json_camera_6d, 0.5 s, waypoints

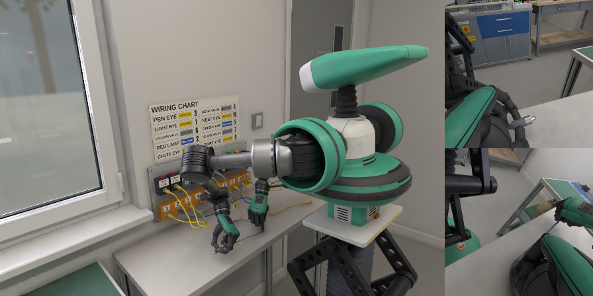R 171 340 1188, 6 96 25, -40 26 -88, 0, tips 21 44 80, 17 50 125, 6 44 74, -10 40 66, -22 38 60. L -12 379 998, -34 93 -13, -71 -16 69, 2, tips 18 -34 106, 19 -58 108, 7 -44 63, -10 -42 57, -22 -42 51. Base. Camera 666, -5 -96 -27
{"right": {"position": [0.171, 0.340, 1.188], "rotation": [0.912, 0.046, -0.407, -0.404, 0.258, -0.877], "gripper": 0.000, "thumb": [0.021, 0.044, 0.080], "index": [0.017, 0.050, 0.125], "middle": [0.006, 0.044, 0.074], "ring": [-0.010, 0.040, 0.066], "little": [-0.022, 0.038, 0.060]}, "left": {"position": [-0.012, 0.379, 0.998], "rotation": [-0.624, -0.320, -0.713, -0.706, -0.161, 0.690], "gripper": 0.002, "thumb": [0.018, -0.034, 0.106], "index": [0.019, -0.058, 0.108], "middle": [0.007, -0.044, 0.063], "ring": [-0.010, -0.042, 0.057], "little": [-0.022, -0.042, 0.051]}, "base": [0.000, 0.000, 0.000]}

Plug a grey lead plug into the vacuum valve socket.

{"right": {"position": [0.171, 0.340, 1.188], "rotation": [0.912, 0.046, -0.407, -0.404, 0.260, -0.877], "gripper": 0.000, "thumb": [0.022, 0.044, 0.081], "index": [0.017, 0.047, 0.124], "middle": [0.006, 0.044, 0.074], "ring": [-0.010, 0.040, 0.066], "little": [-0.022, 0.038, 0.060]}, "left": {"position": [-0.015, 0.380, 0.995], "rotation": [-0.624, -0.321, -0.713, -0.706, -0.161, 0.690], "gripper": 0.000, "thumb": [0.018, -0.040, 0.104], "index": [0.020, -0.050, 0.104], "middle": [0.007, -0.045, 0.063], "ring": [-0.011, -0.043, 0.056], "little": [-0.021, -0.042, 0.051]}, "base": [0.000, 0.000, 0.000]}
